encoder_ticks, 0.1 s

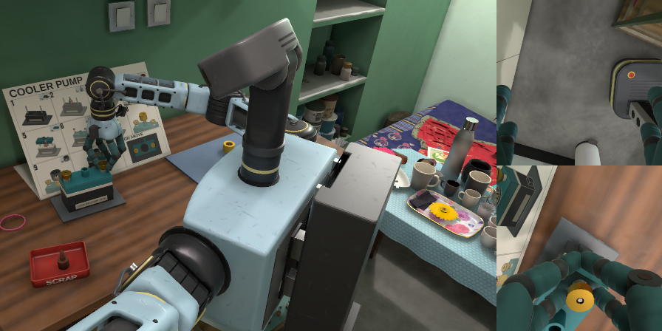R joints 81 36 -73 74 -101 99 31, 567 -216 114, 0 -1 -100, -100 -10 0, 0, tips 18 -4 131, 19 7 131, -19 19 131, -19 -17 131. L joints 31 119 -27 112 -64 87 -83, 338 472 221, 0 0 -100, 0 -100 0, 112, tips 19 66 131, 19 -66 131, -19 -66 131, -19 66 131. Torso joints 638. Base. Camera -160 576 811, 32 -78 -55, -89 -44 11
2966,2454,1213,2895,902,3171,2404,0,18,-4,131,19,7,131,-19,19,131,-19,-17,131,2396,3404,1744,3318,1317,3041,1100,112,19,66,131,19,-66,131,-19,-66,131,-19,66,131,638,0,0,2048

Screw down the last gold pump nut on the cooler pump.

2959,2467,1222,2918,901,3172,2540,0,18,8,124,19,-12,121,-19,2,124,-19,1,123,2397,3405,1743,3319,1318,3041,1100,112,19,66,131,19,-66,131,-19,-66,131,-19,66,131,638,0,0,2048
